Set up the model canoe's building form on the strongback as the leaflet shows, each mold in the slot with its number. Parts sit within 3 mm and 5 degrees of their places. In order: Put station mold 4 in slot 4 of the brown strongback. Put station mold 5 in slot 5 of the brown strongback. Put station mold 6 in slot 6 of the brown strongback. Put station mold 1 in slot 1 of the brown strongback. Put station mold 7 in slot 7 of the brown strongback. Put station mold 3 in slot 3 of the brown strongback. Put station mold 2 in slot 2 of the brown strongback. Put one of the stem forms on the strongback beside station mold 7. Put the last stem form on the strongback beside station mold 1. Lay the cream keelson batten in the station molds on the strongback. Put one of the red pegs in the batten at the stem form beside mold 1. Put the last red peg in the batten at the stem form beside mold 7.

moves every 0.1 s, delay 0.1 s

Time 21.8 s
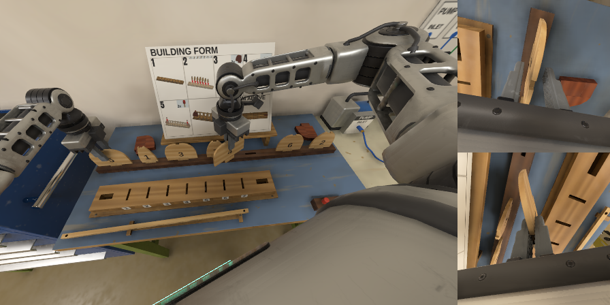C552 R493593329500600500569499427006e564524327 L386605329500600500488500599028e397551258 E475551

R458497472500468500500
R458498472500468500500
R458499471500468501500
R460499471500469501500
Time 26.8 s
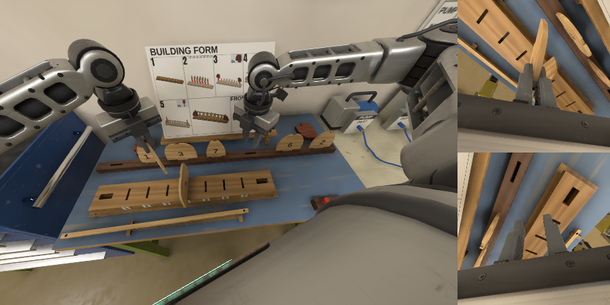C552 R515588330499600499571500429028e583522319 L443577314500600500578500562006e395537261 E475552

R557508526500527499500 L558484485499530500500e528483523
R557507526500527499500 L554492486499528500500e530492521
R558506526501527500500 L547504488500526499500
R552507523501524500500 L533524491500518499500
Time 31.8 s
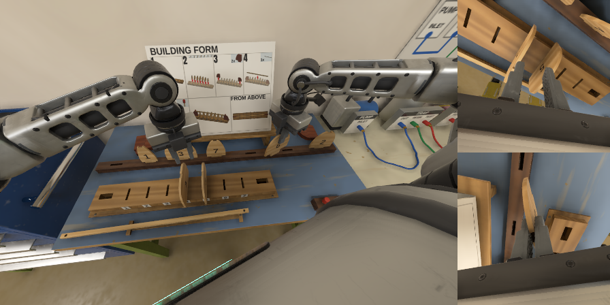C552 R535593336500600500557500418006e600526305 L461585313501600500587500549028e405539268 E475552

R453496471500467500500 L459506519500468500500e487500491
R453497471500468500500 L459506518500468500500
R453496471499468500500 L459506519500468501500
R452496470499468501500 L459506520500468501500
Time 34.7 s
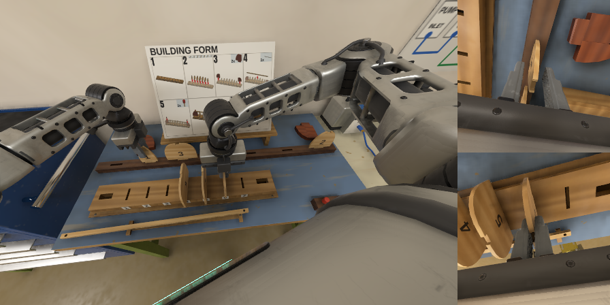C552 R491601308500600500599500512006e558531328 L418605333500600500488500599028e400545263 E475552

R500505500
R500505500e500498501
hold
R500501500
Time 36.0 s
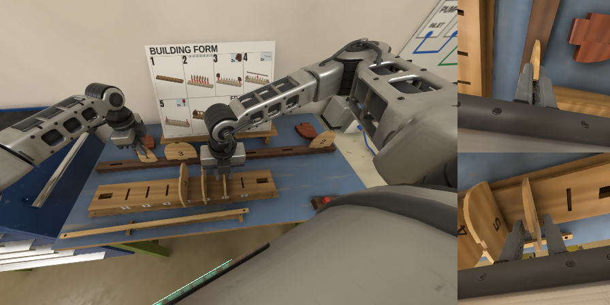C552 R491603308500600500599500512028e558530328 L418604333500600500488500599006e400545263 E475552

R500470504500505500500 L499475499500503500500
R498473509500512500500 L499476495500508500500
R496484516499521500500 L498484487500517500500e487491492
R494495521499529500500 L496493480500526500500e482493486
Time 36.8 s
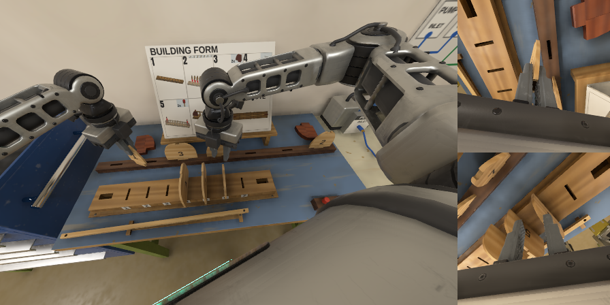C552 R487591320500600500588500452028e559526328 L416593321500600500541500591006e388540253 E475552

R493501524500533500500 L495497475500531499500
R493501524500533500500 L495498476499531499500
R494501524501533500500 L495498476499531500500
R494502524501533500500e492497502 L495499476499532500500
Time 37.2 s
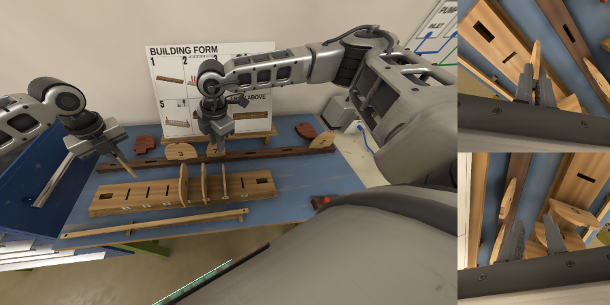C552 R485591330500600499559500419028e556526329 L414592312501600500575499566006e383539246 E475552

R494504522500530500500e491499501 L495498475499532500500e488494481
R494508519500526500500 L496498476500530500500
R498516511501516500500 L497503482500522500500
R500523504 L498511489499514500500
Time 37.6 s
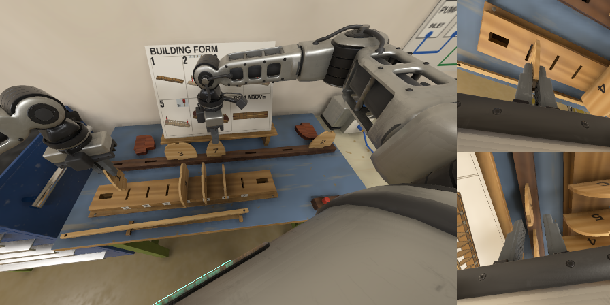C552 R482593339500600499517499401028e553527329 L412591301500600500597500525006e378537237 E475552

R500525501 L499513496
R500523501500500500500 L500513499500502500500
R500515500 L500508500
hold
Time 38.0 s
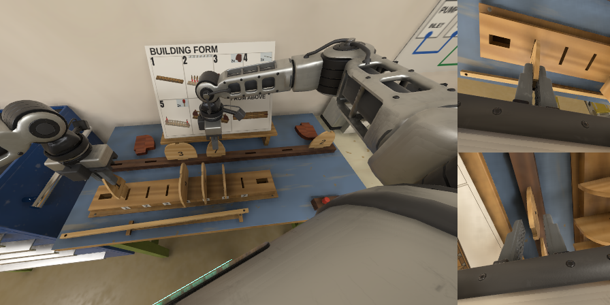C552 R482604340500600500512500401028e551532329 L411596298500600499599500512006e377540235 E475552

hold
hold
L500501500
L500503501
L500505501
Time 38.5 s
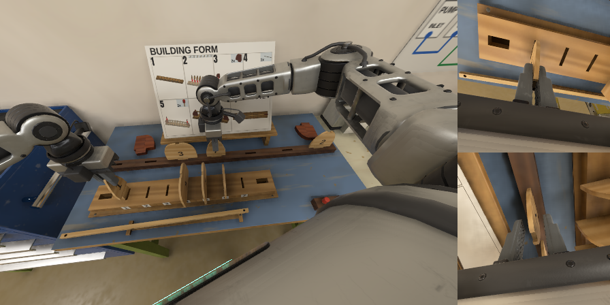C552 R482604340500600500512500401028e551532329 L411597298500600499599500512006e377540235 E475552

L499505501
L499505500
L500505500
L500506500
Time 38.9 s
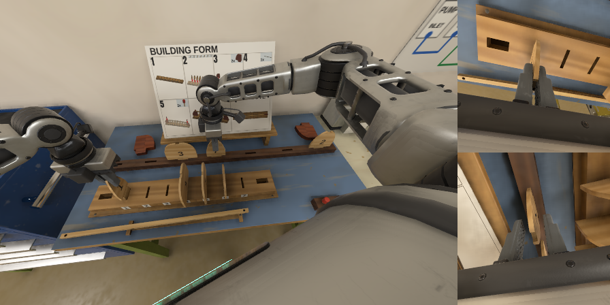C552 R482604340500600500512500401028e551532329 L411599298500600499599500512006e377541235 E475552

L500505500
L500505500
L500505500
L500505500
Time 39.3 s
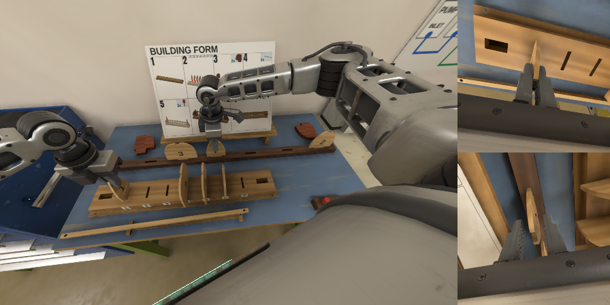C552 R482604340500600500512500401028e551532329 L411601298500600499599500512006e378542235 E475552

L501505500
L501505500
L500504500
L500503500
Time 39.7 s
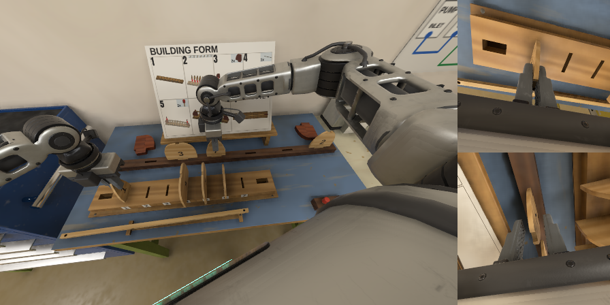C552 R482604340500600500512500401028e551532329 L411604298500600499599500512006e378543235 E475552

L500502500
L500502500500499500500
hold
L500502500500500500500
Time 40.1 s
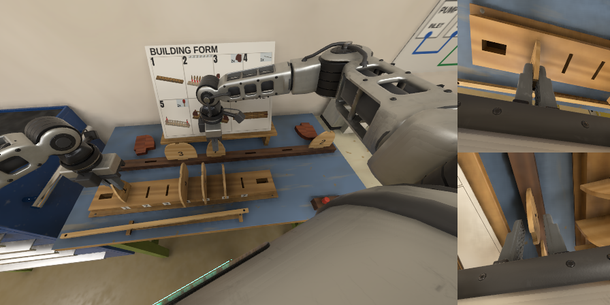C552 R482604340500600500512500401028e551532329 L411604298500600500599500513006e378543235 E475552

L500500500
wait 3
R500500500500500500472 L500500500500500500522
hold
hold
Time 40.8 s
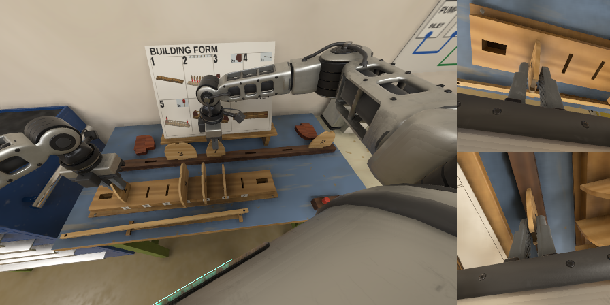C552 R482604340500600500512500401005e551532329 L411604298500600500599500512028e378543235 E475552

hold
R500497500 L500497500
R500487500 L500486500
R501477500500498500500 L500472500
R505473499500494500500 L500459501
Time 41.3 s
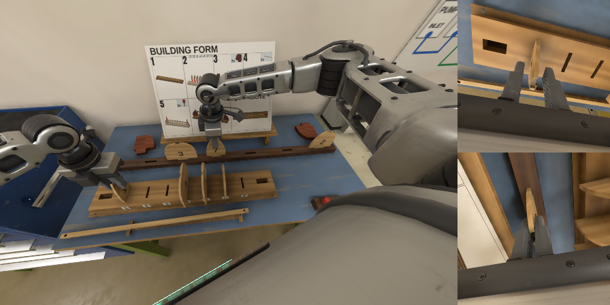C552 R482602340500600500512500401006e552531329 L411601298500600500599500512028e378542235 E475552

R510475497500488500500 L502457505500496500500
R518480494500478500500 L508470515500487500500
R524485492500469500500 L515487525499477500500
R524488487499466500500 L519498532499471500500
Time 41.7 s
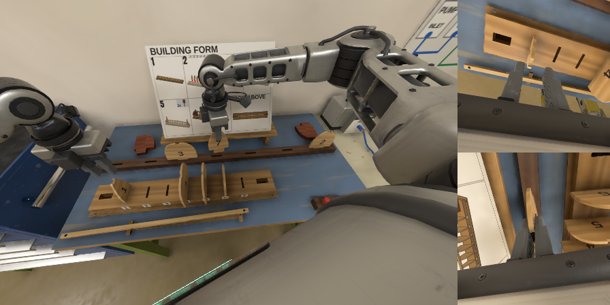C552 R486591339500600501531501405006e557526329 L413585301500600500598500521028e378536238 E475552

R521490481499467499500 L520504535500469500500e522500534
R518492476500467499500 L520505535501468500500
R516493473500466500500 L521504535501468501500
R515494471499466500500 L523505533501468500500
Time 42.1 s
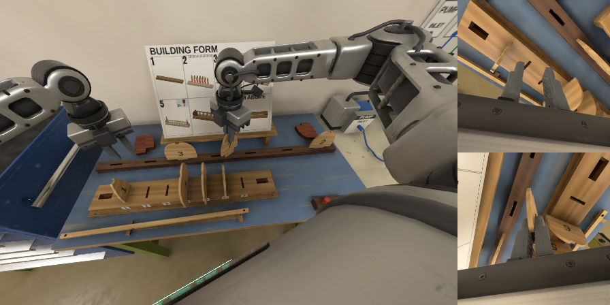C552 R496587331500600500574500432006e568524326 L421586316501600499578500562028e387536253 E475552

R514494471499466500500e514494494 L526506530501468500500
R513494471500466500500 L529507526501468500500
R512496472500468499500 L532506522501468500500e530501522
R512503474499471499500 L535507516500468500500
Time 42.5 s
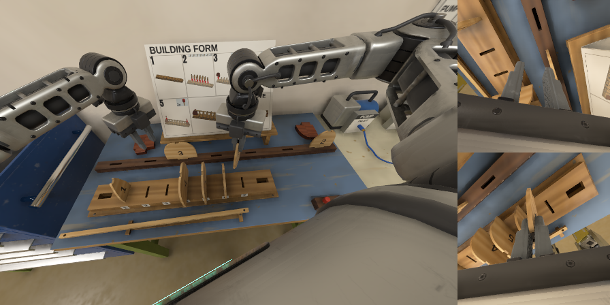C552 R503583317499600500599501484006e575521323 L434588330500600500534500594028e403538267 E475552

R510512479499476500500 L535509512500469501500
R506522488500486500500 L530512509501474500500
R503526496500496500500 L522515507501481500500
R500521499 L510521504
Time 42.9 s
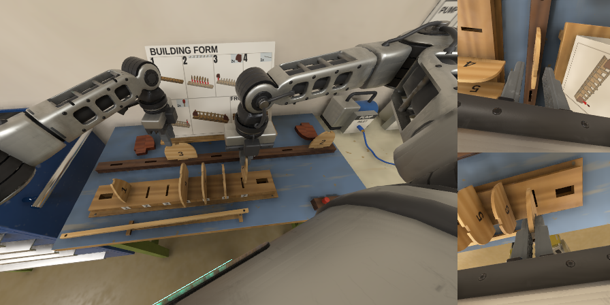C552 R506589310500600500599500512006e577524322 L446592335500600500497500600028e412540272 E475552

R500513500 L503524502500498500500
R500506500 L500524500
L499520500
L499511500501500500500
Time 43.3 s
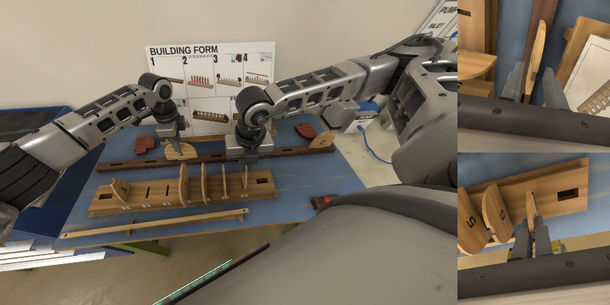C552 R507595310500600499599500512006e577527322 L449602336500600500488500599028e416545273 E475552

hold
hold
R500500500
R500503500
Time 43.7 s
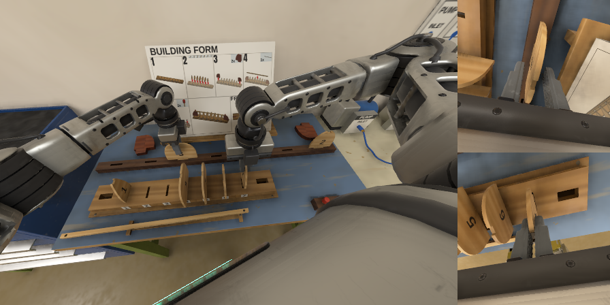C552 R507595310500600500599500512006e577527322 L449605336500600500488500599028e416546272 E475552

R499505500
R499505500
R500505499
R501506499
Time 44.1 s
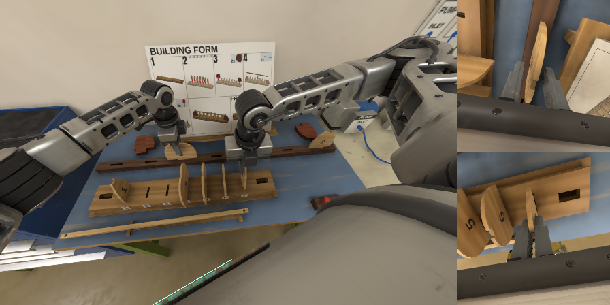C552 R506597310500600500599500512006e576528323 L449605336500600500488500599028e416546272 E475552

R500506500
R500506500
R500505500
R500505500
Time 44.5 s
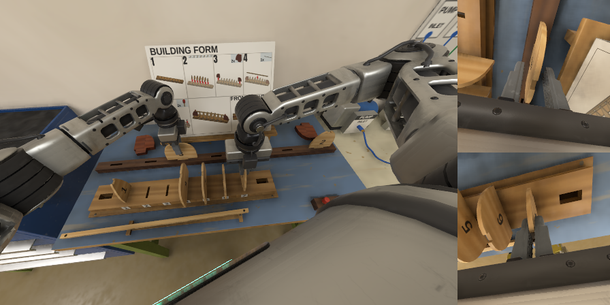C552 R507600310500600500599500512006e576529323 L449605336500600500488500599028e416546272 E475552

R500505500
R500506500
R500506500
R500506500
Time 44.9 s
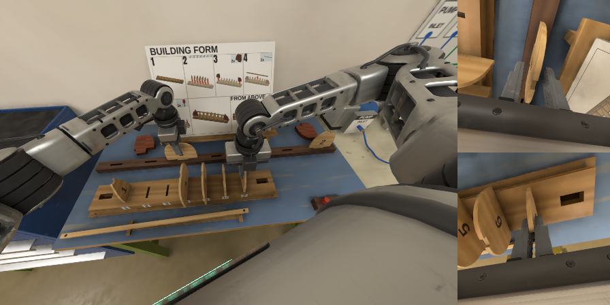C552 R507602310500600500599500512006e576531323 L449605336500600500488500599028e416546272 E475552

R500505500
hold
hold
R500500500
hold
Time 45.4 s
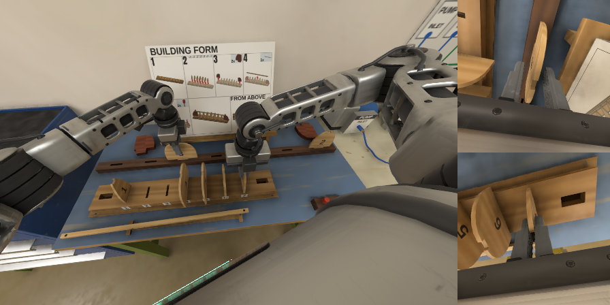C552 R507603310500600500599500512006e576531323 L449605336500600500488500599028e416546272 E475552

hold
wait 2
R500500500500500500522 L500500500500500500472
hold
hold
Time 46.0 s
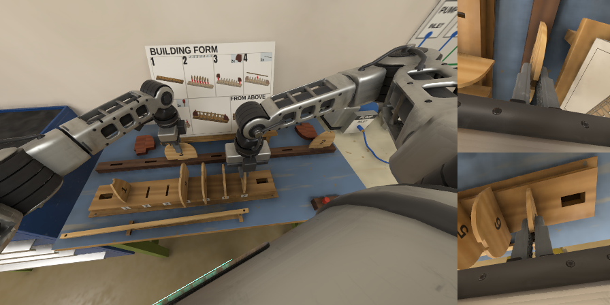C552 R507603310500600500599500512020e576531323 L449605336500600500488500599006e416546272 E475552

hold
R500493500 L500494500
R501481500 L500484500
R501466500 L501472500
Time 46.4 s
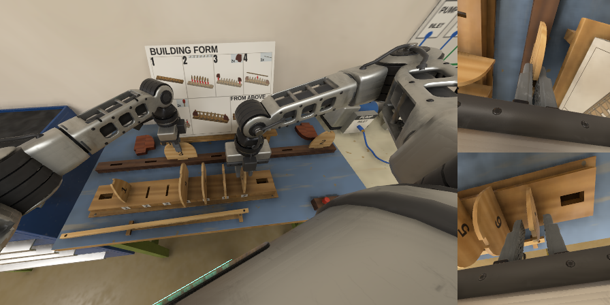C552 R507601310500600500599500512028e576531323 L449603336500600500488500599006e416546272 E475552

R502454501 L501463500
R513460510500507500500 L498462497500506500500
R532481526500519500500 L493466492500516500500
R547498536500528500500 L490473487499525500500
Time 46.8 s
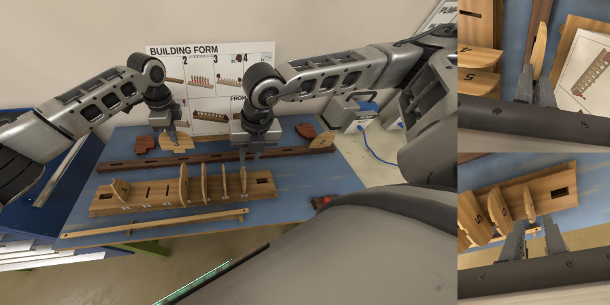C552 R513585315500600500600500499028e586524318 L448586335500600501499499600006e412539272 E475552

R552505537500531500500 L490481483499531500500e480490491
R554506533500532499500 L491488478500533500500e478493489
R557506528500532499500 L494493474500534500500e479497488
R560506525500531500500 L497494473499534500500e481499487
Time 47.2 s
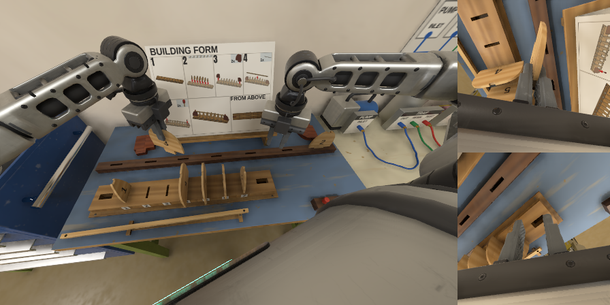C552 R533587328500600500591500459028e599525306 L445580327500600501540499591006e405536269 E475552

R560505524500531500500 L498494472499534500500e482499487
R559506525500531499500 L498495471499534500500e483499487
R558507527500531499500 L498495471500534500500e484499487
R558507527500531499500 L499496473500534500500e485498487
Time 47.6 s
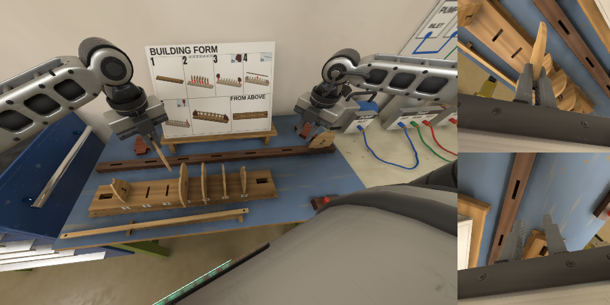C552 R559589340499600499562500421028e610525291 L444578315500600500581500559006e397536263 E475552

R559507525501531499500 L499499475499534500500
R555508522501528499500 L499510478499528500500
R545510518500523500500 L499527481500519500500
R529515513500516500500 L499537487500510500500
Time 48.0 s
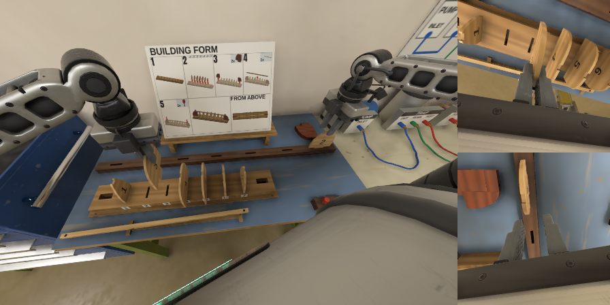C552 R584592350499600500522500403028e613525285 L444580304500600500598499518006e391536257 E475552

R512521507 L499537494
R502524504 L500529499
R499524502 L500520501
R500517501 L500511501
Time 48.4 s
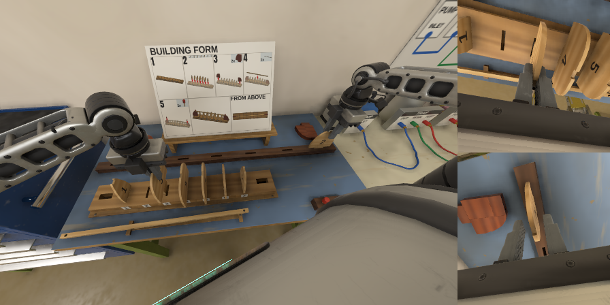C552 R589601353499600499513500401028e612526287 L443594302500600500599500512006e390544253 E475552

R500508500 L499504500
hold
L500500500
hold
L500501501
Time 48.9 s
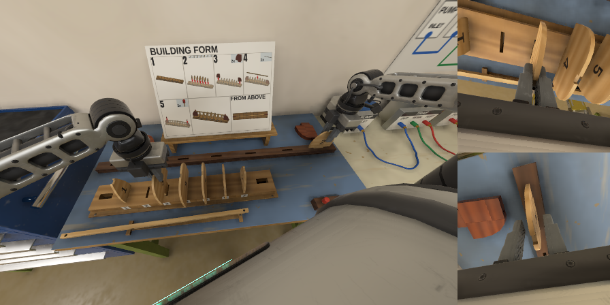C552 R589605353500600500513500401028e611526289 L443596302500600500599500512006e390545253 E475552

L500503501500501501500
L500504501
L500504500
L500505500
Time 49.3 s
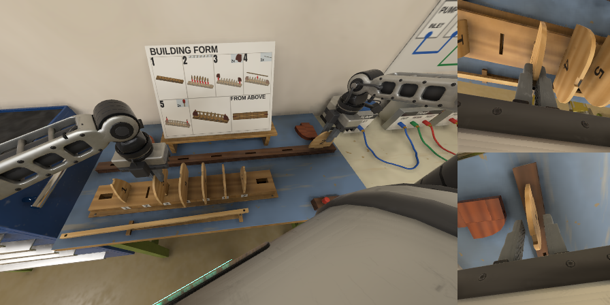C552 R589605353500600500513500401028e611526289 L443598302499600500599500512006e390546253 E475552

L500505500
L500505500
L500505500
L499505500
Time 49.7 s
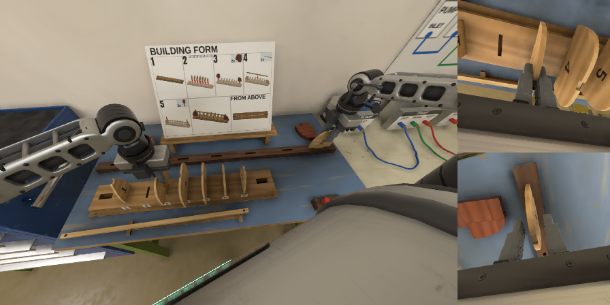C552 R589605353500600500513500401028e611526289 L443600302500600500599500512006e390546253 E475552

L500505500
L500505500
L500505500
L500505501
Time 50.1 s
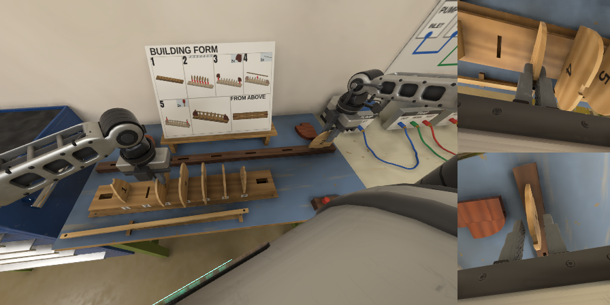C552 R589605353500600500513500401028e611526289 L443602302500600500599500512006e391547253 E475552

L500504501
L499503500
hold
hold
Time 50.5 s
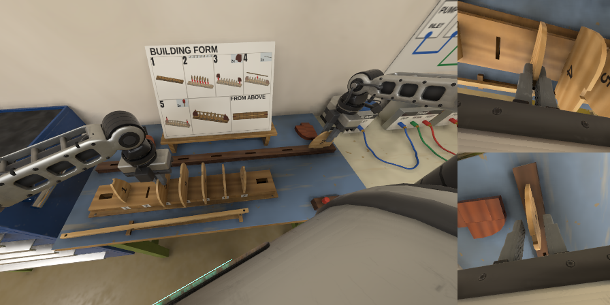C552 R589605353500600500513500401028e611526289 L443604302500600500599500512006e391548253 E475552

R500500500500500500472 L500501500500500500522
hold
hold
hold
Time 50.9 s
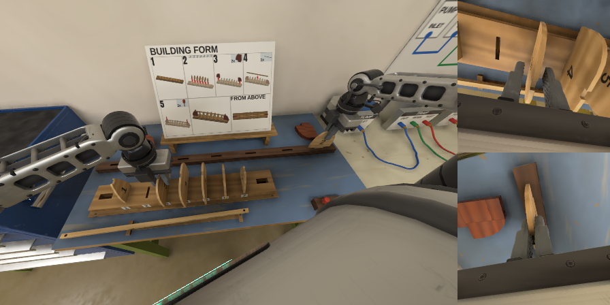C552 R589605353500600500513500401006e611526289 L443604302500600500599500512028e391548253 E475552

R499494500 L500493500
R499483500 L499480500
R496476500500499500500 L498465499
R489474499500497500500 L497454498e494476503
